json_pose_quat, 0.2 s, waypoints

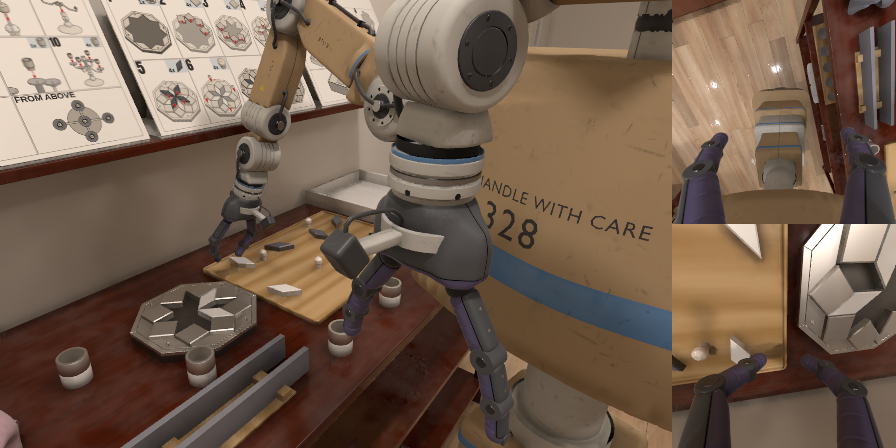R 138 -660 832, 23 -24 -94, 96 19 18, 39, tips 0 -28 146, 0 27 147. L 284 -32 1032, 0 0 -100, 0 -100 0, 126, tips 0 75 146, 0 -74 147. Base. Camera 513 140 1276, -59 -70 -40, -77 64 1
{"right": {"position": [0.138, -0.660, 0.832], "rotation": [0.167, 0.634, 0.755, -0.019], "gripper": 0.039, "thumb": [0.000, -0.028, 0.146], "index": [0.000, 0.027, 0.147]}, "left": {"position": [0.284, -0.032, 1.032], "rotation": [0.001, -1.000, 0.000, 0.001], "gripper": 0.126, "thumb": [0.000, 0.075, 0.146], "index": [0.000, -0.074, 0.147]}, "base": [0.000, 0.000, 0.000]}

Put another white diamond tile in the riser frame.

{"right": {"position": [0.123, -0.673, 0.828], "rotation": [0.184, 0.572, 0.799, -0.032]}, "left": {"rotation": [0.002, -1.000, 0.000, 0.001]}}
